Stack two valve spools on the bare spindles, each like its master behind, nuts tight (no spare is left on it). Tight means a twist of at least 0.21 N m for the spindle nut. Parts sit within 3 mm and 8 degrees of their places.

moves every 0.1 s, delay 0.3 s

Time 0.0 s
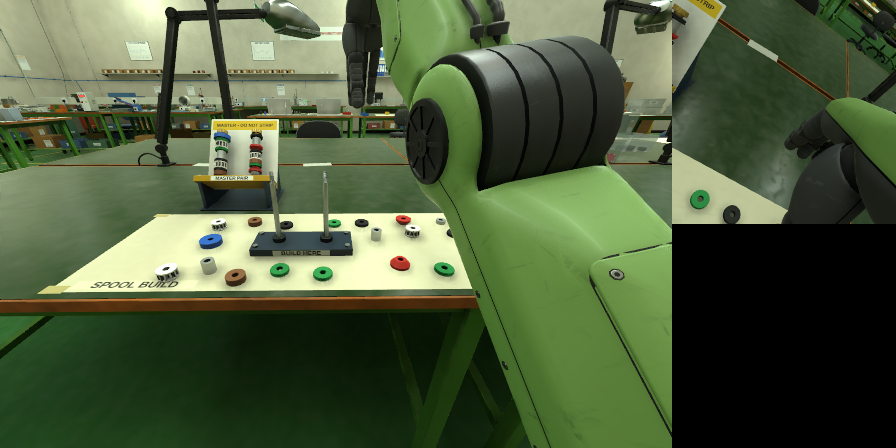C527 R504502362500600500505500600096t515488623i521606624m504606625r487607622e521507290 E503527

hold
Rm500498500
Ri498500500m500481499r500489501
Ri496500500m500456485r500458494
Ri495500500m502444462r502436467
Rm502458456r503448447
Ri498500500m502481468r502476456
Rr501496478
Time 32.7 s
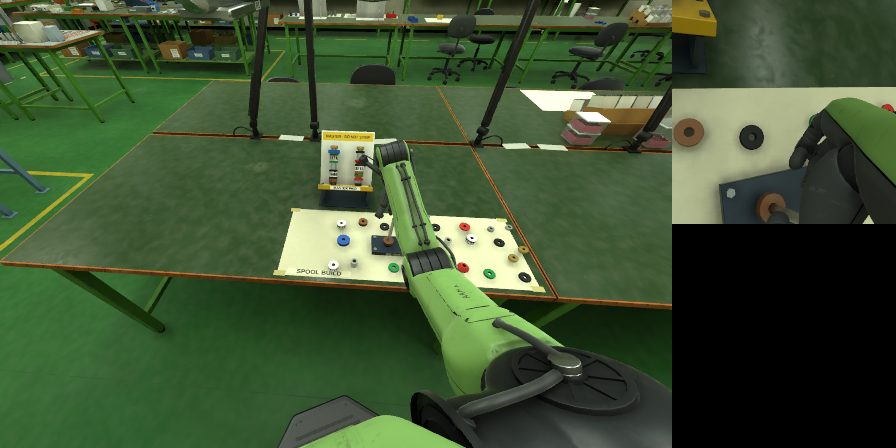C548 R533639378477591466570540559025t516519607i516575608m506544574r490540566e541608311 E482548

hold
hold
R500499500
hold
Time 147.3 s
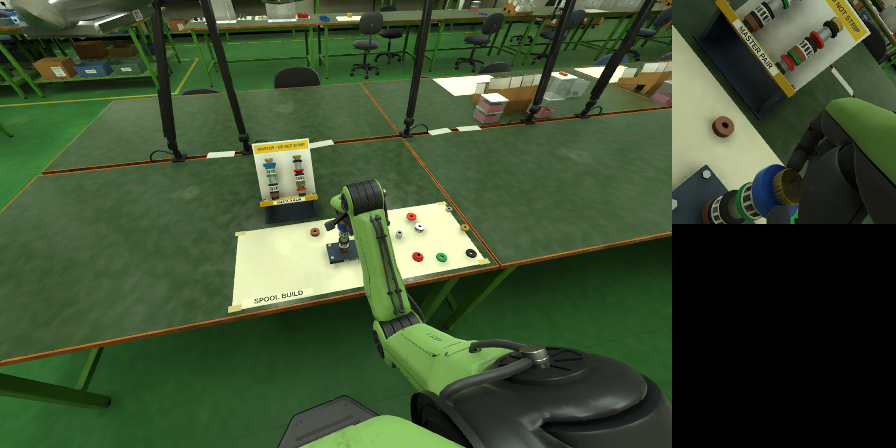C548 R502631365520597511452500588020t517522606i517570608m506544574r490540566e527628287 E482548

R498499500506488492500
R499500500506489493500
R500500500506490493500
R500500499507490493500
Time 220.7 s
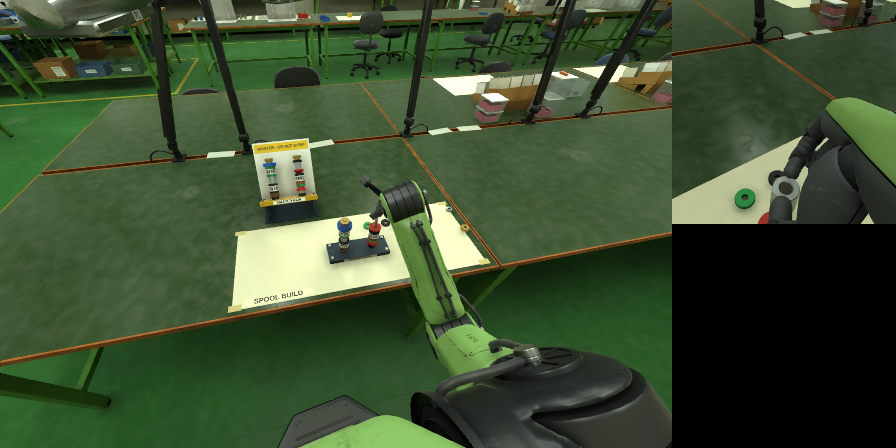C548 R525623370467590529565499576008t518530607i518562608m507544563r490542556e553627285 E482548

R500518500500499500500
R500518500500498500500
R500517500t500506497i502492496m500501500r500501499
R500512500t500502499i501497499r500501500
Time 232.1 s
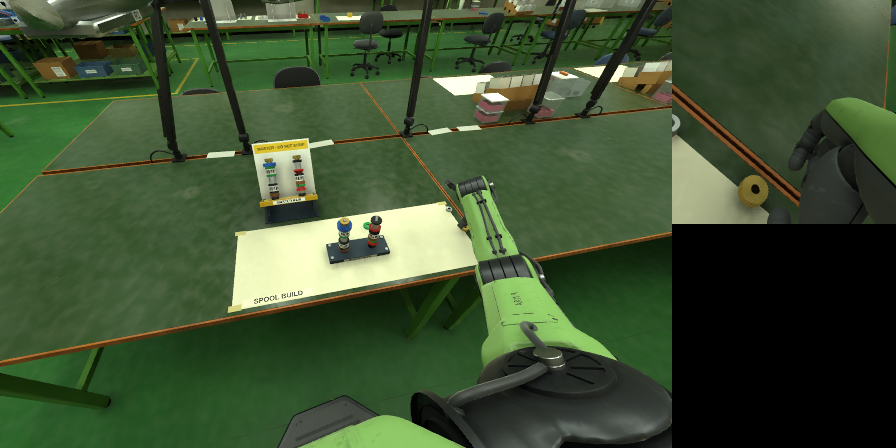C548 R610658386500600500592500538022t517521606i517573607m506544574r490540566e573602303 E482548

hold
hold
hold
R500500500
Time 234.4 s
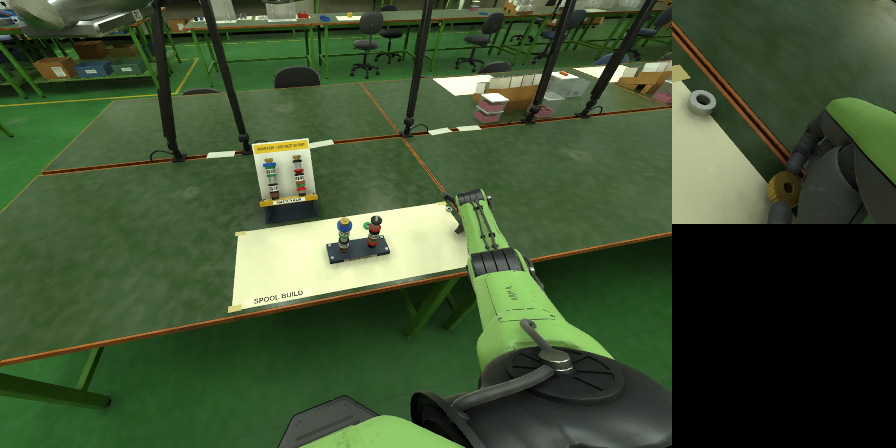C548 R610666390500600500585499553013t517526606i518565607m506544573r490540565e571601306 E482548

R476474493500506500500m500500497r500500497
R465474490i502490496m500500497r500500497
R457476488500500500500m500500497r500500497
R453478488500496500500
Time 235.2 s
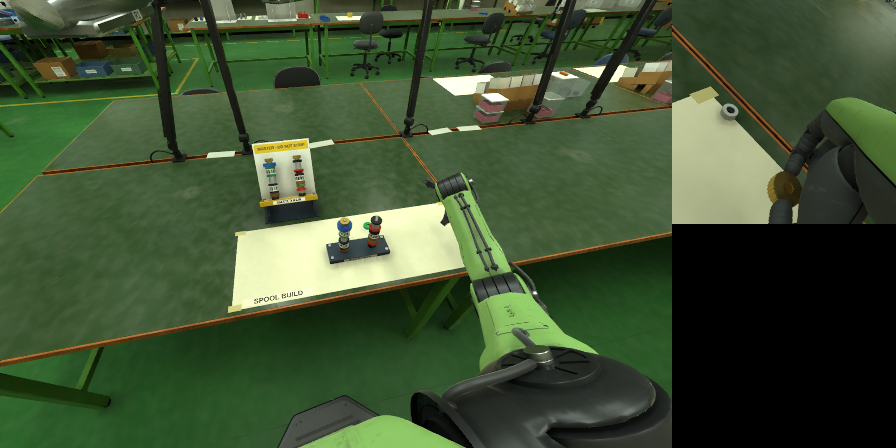C548 R586647383501600501586498551012t517528606i518565608m506544566r490541558e572611296 E482548

R452481488499484500500
R453481488499482500500
R454480489499482500500
R454480489500482500500
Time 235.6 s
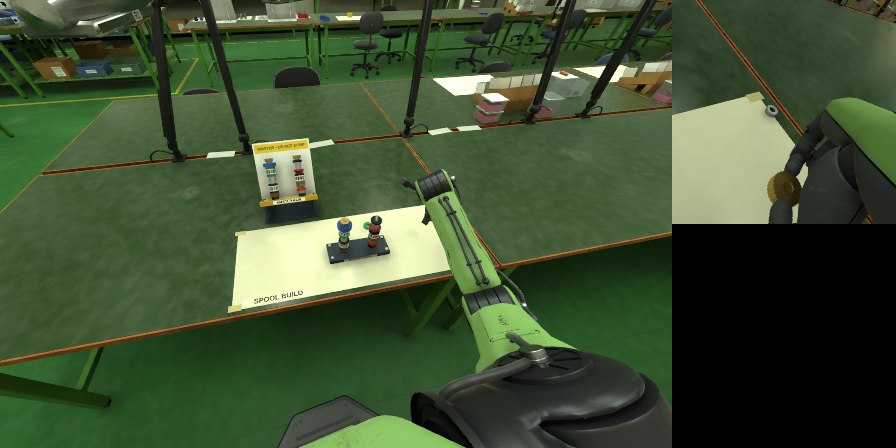C548 R566638377501600501574499568012t517528606i518565608m506545563r490542556e568616293 E482548

R455481489500481500500
R456481490499482500500
R459482491499483501500
R466485492500486501500
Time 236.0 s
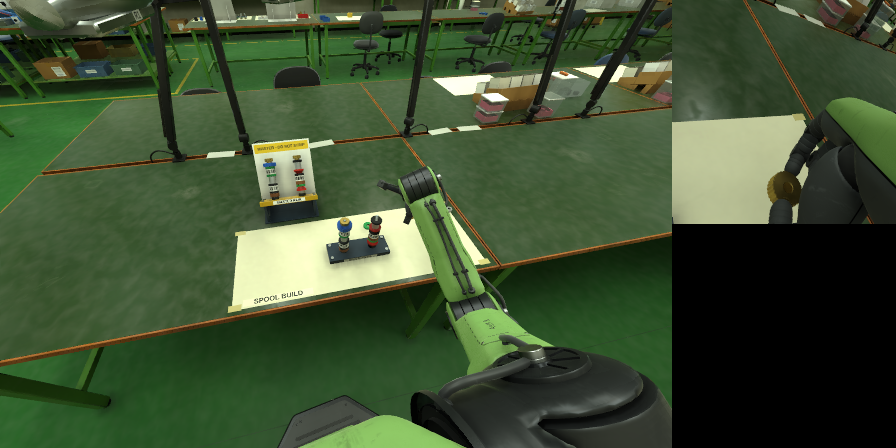C548 R549631373501600501555499583012t517528606i518565608m506545563r490542556e563619292 E482548

R476489494500490500500
R487494497500494500500
hold
hold
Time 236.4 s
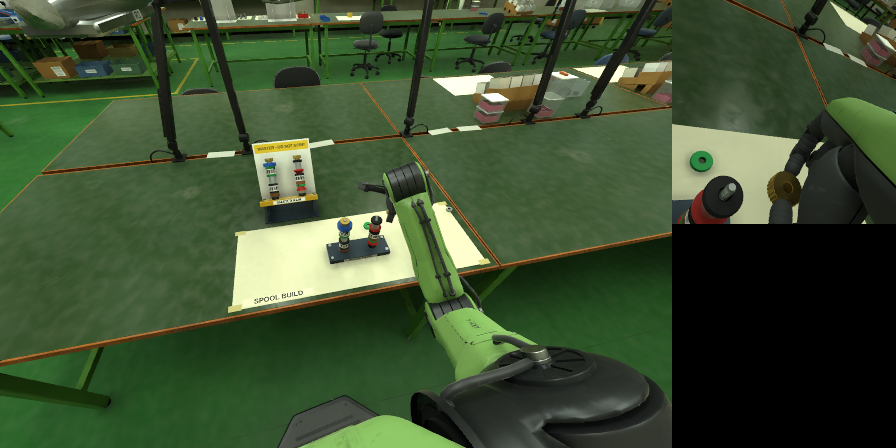C548 R534624369501600501535499594012t517528606i518565608m507545563r490542556e553621294 E482548

R499500500
R498500500
R493501501500497500500
R487502502500494500500
R486504503500493500500
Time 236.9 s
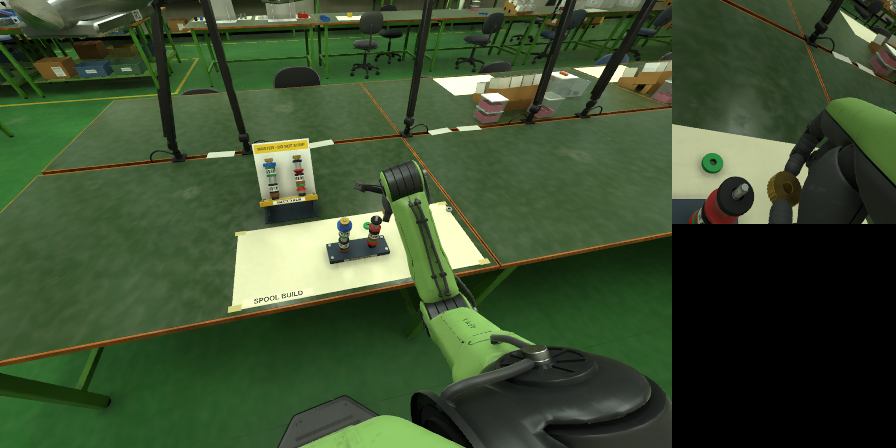C548 R531623368500600501531499595012t517528606i518565608m506545563r490542556e550622294 E482548

R487506503500494500500
R492507502
R497507500500499500500
R499506499500499500500
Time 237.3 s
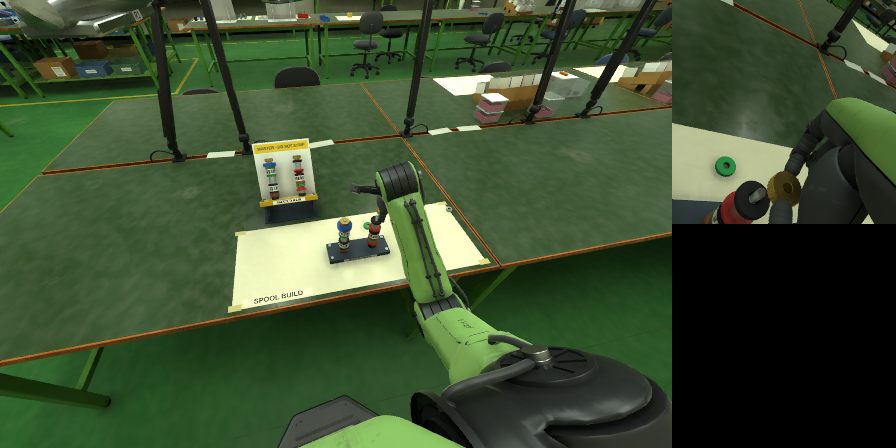C548 R526624369500600501523499597012t517528606i518565608m506545563r490542556e546623294 E482548

R499506499t501506498i501492497r500501500
R499504500t500502499i500497499r500501500
R500503500t500499500i500501500r500499500
Rt500497500i500502500r500499500
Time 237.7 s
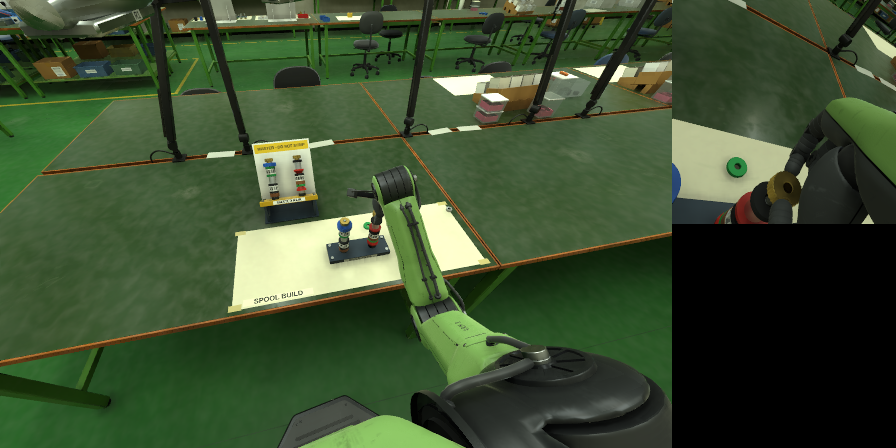C548 R525627369500600501521499598012t517528606i518565608m506545563r490542556e546624293 E482548

Rt499496500i500503500
Rt500496500i500504500
hold
R499500499m500499504r500499504
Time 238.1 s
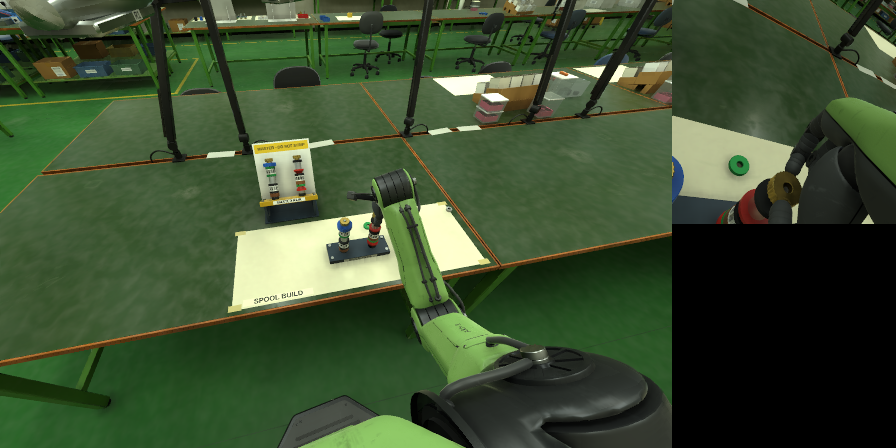C548 R525629370500600501521499598014t517526607i518567608m506545563r490542556e546624292 E482548

R499502494500497498500i499501500m500500506r500499505
R502505488499494496500m500500506r500499507
R512504486499498495500m500500506r500499506
R520503490498502495500i500497499
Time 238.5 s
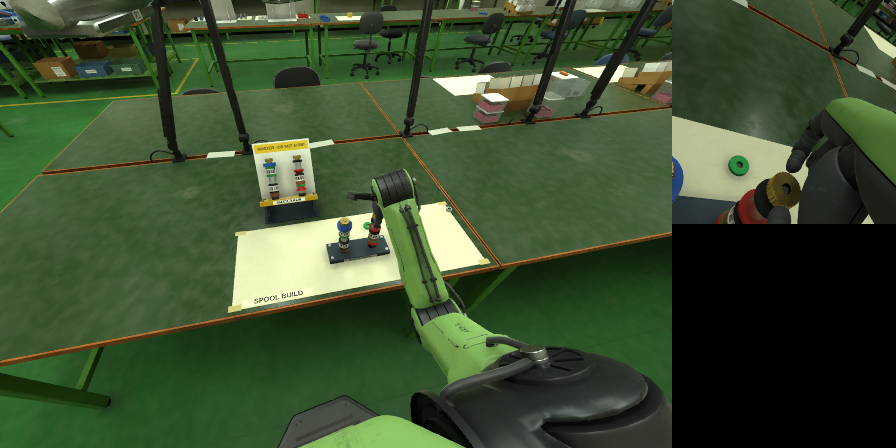C548 R525629369500600501520499598020t517523607i518571608m507544565r490541558e546625291 E482548

R515501513499498495500i501494499m500499503
R504499535499493495500i500498499
R493499527499490496500m500500501
R488500506500490497500i500501500m500500501r500500501
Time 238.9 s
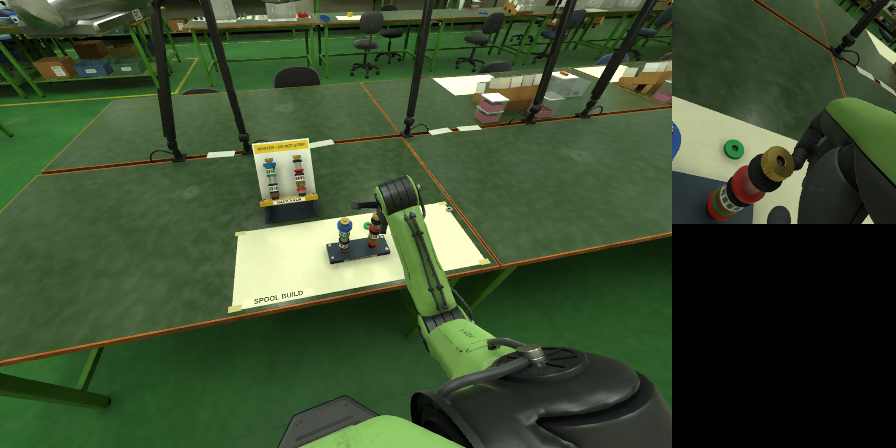C548 R530630365507600499518500598021t517522607i516572608m506544572r490540565e550625288 E482548

R487499494501490497500
R485499495501490498500t505501499
R478499503500489499500t506501499
R474499507500489500500
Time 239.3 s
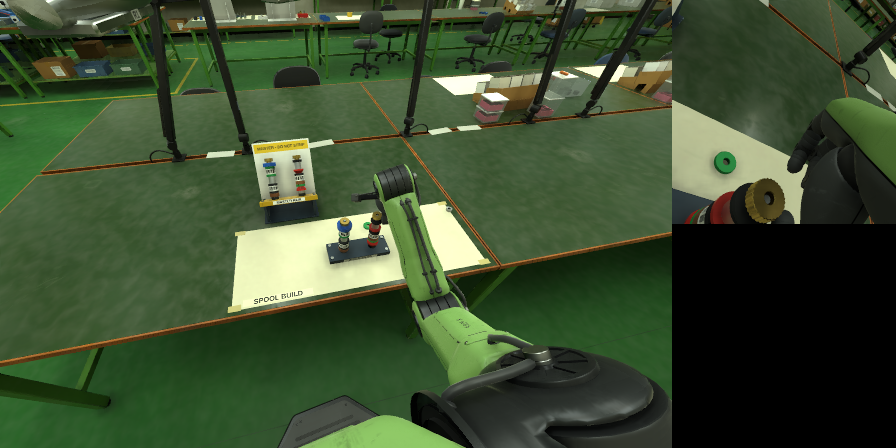C548 R528630373514599500503500600020t513522607i517571608m506543573r490540566e545623294 E482548

R484500490500493500500t504504498
R499501468500498500500t500502499
R513500476500505500500t499500500
R522499497500510501500t498500500
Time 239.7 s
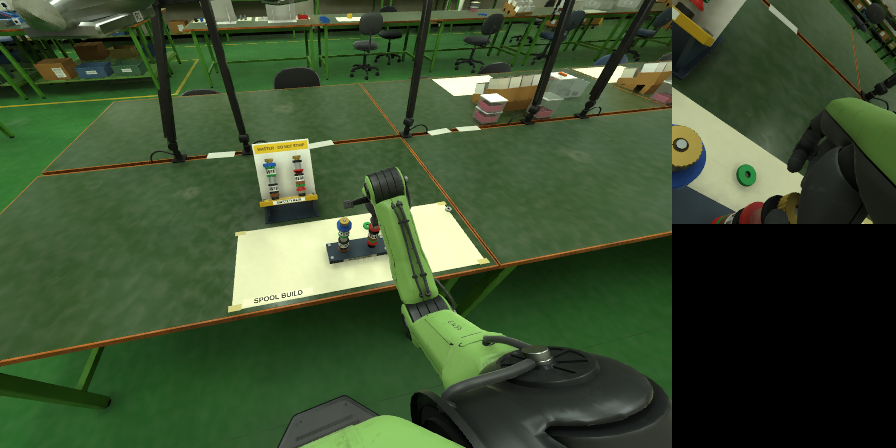C547 R521630374516599502489499599021t518521607i517571608m506543574r490540566e540624294 E482548

R526500502499513500500
R533501498499514500500t499500500i498499500
R524501511500509500500i499493498
R506499530501501500500
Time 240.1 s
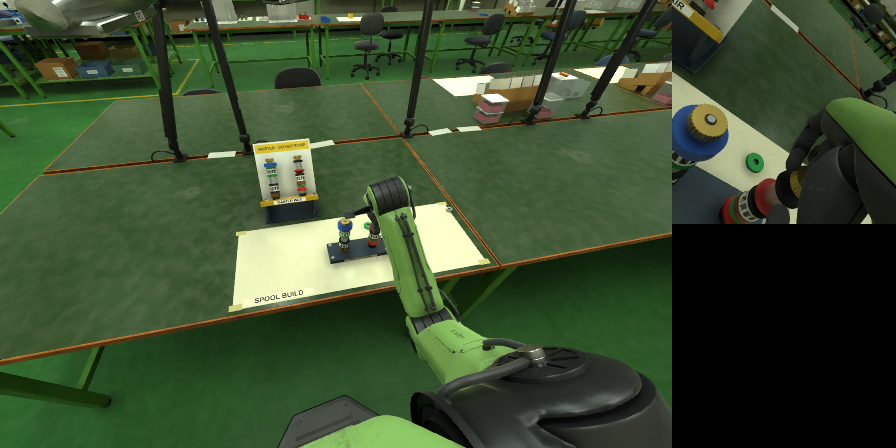C548 R526629366516599502496499600022t517523606i519575608m506543574r490540566e549626289 E482548

R485499523500495500500i500499500m500500501
R474501503500490500500
R473500499501488500500
R472499503501489500500t508502500
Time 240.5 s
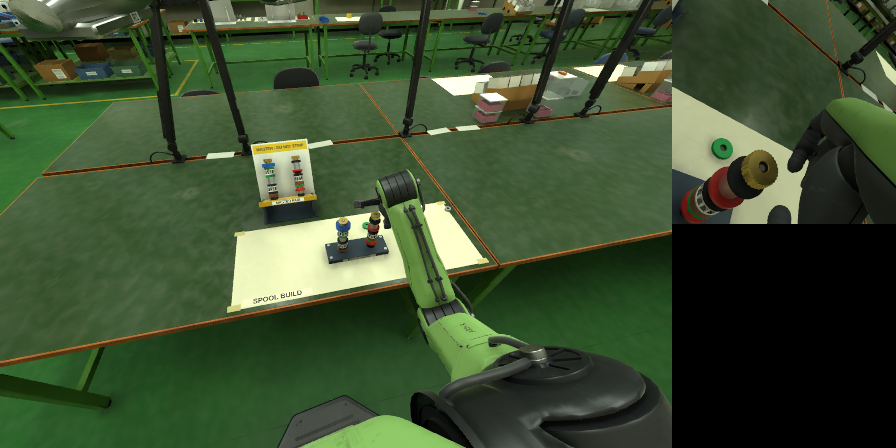C547 R531630373516599500505499600019t517523606i517571607m506543574r490540566e548623294 E482548

R480500490500493500500
R496501471t503503498
R515500477500505500500t500500499
R525498498500511500500t499500500
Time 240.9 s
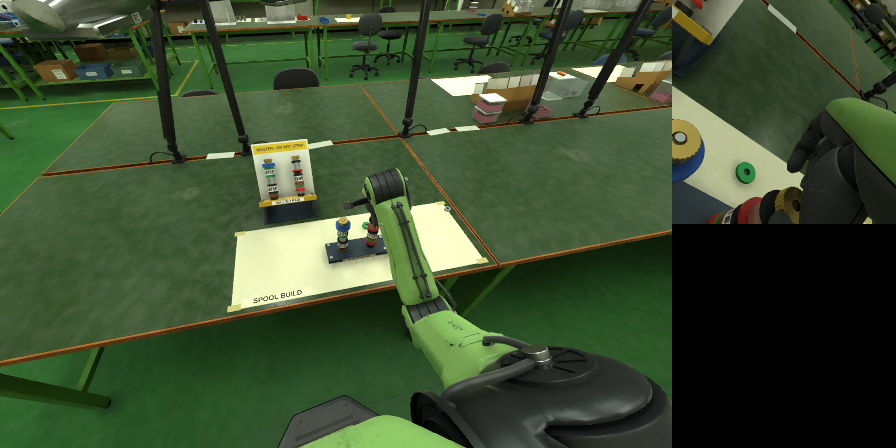C548 R519630373515599503488499599020t517522607i517571608m506543575r490540566e540625293 E482548

R528500502499513500500
R534501498499514499500
R525502511
R506499531501501500500i499496499
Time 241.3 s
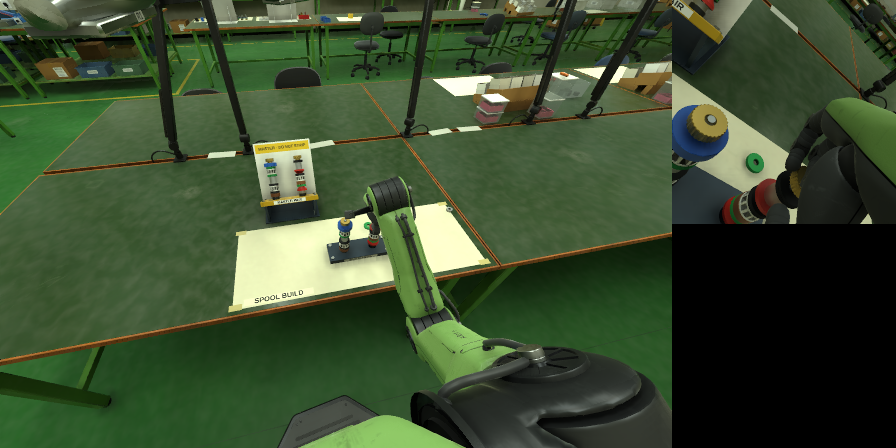C547 R523630366515599502494499600020t518523606i520572608m506543575r490540566e545626290 E482548

R485500524500495500500i499499500
R473502504500490500500
R472500498501488500500i500501500
R471498502501489501500
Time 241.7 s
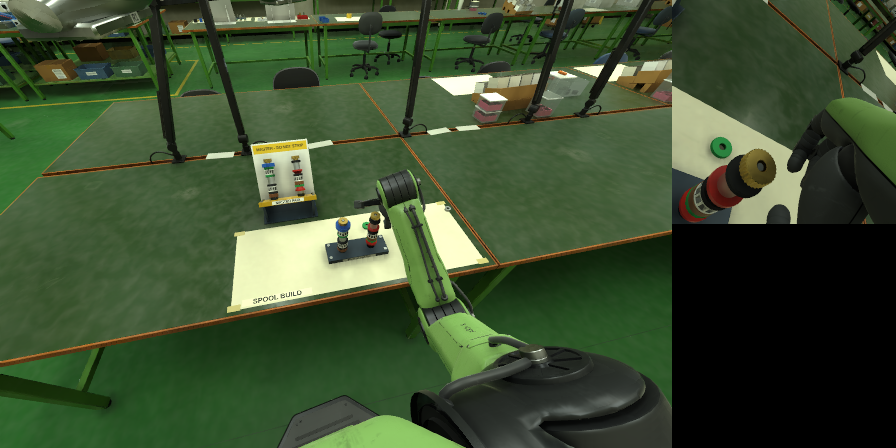C548 R531630374516599500504499600019t517523606i517571608m506543575r490540566e547623294 E482548

R479499488500493500500t508503498
R496501470t504503498
R515501477500505500500t500500499
R526499497500511500500t499500500
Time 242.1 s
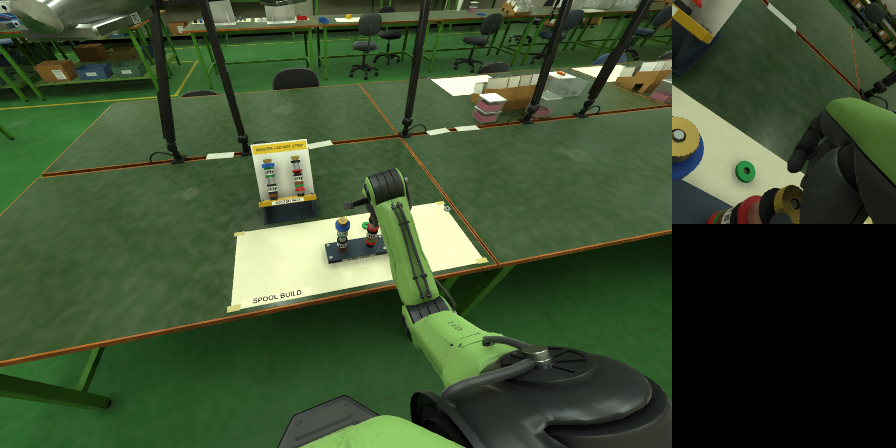C547 R520630374515599503489499599022t516521608i517571608m506543575r490540566e540624294 E482548

R528501501499513500500
R532503497499514499500t499500500i498495499
R524501511i499491498
R507498531501501500500i500495499
